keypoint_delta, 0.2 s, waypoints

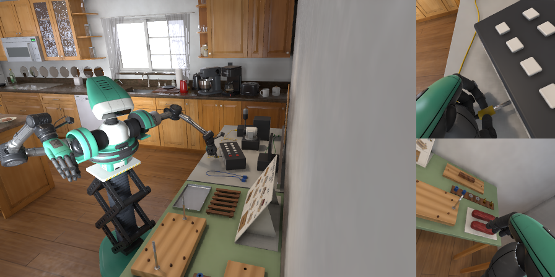R -550 479 871, 0 100 0, 80 0 -60, 96, tips 15 -12 123, 21 106 124, 4 106 125, -13 107 122, -28 104 102. L 32 870 1717, 27 94 -22, 13 -26 -96, 2, tips 18 -34 106, 19 -57 108, 7 -45 63, -10 -43 56, -22 -42 51. Base. Camera 899, -1 38 92, 100 3 0

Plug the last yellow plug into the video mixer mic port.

R500500500 L506499500499502504500499495t501495497i501507496m500500501r500500500l500500500 B500500500
